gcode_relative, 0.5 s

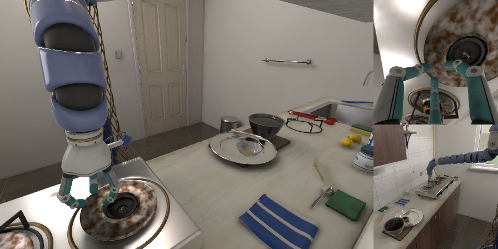R 539 -835 127, -13 -1 -99, 54 -84 -6, 34, tips 0 -23 144, 27 15 146, -21 8 144. Camera 804 -1094 433, -16 91 -39, 98 17 -1

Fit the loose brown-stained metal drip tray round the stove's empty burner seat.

G91 G1 X-1.3 Y0.1 Z-3.7 A0.0 B0.0 C0.0 S19.6
